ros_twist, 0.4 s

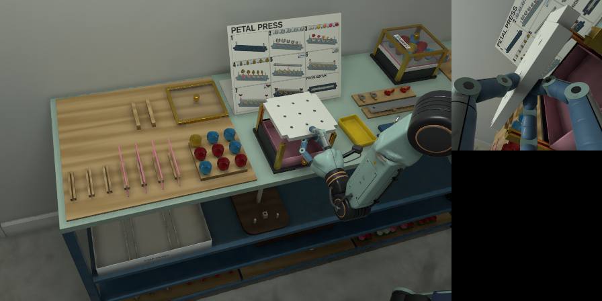R 574 -172 144, 71 -70 6, 4 -4 -100, 8, tips 0 -17 143, 5 8 140, -5 8 141. Base. Camera 472 731 1030, 25 -61 -75, -89 -45 7

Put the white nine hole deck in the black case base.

twist: {linear: {x: 0.004, y: 0.004, z: -0.009}, angular: {x: 0.00, y: -0.01, z: 0.00}}
gripper: {position: 0.010}
thumb: {thumb_x: 0.000, thumb_y: 0.000, thumb_z: 0.000}
index: {index_x: 0.000, index_y: 0.000, index_z: 0.000}
middle: {middle_x: 0.000, middle_y: 0.000, middle_z: 0.000}
cmd_vel: {linear: {x: 0.000, y: 0.000}, angular: {z: 0.000}}
